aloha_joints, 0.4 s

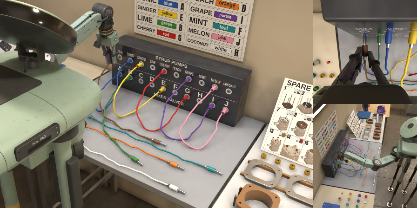R joints -58 106 77 60 -97 -96 -5, 833 280 177, 23 0 -97, 0 -100 0, 15. Torso joints 618. Base. Camera -423 -712 923, 73 43 -52, 53 -85 4
[-1.017, 1.851, 1.340, 1.050, -1.685, -1.672, -0.083, 0.12, 0.618, 0.000, 0.000, 0.000]

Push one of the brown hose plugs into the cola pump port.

[-0.976, 1.851, 1.347, 0.988, -1.673, -1.673, -0.060, 0.00, 0.618, 0.000, 0.000, 0.000]
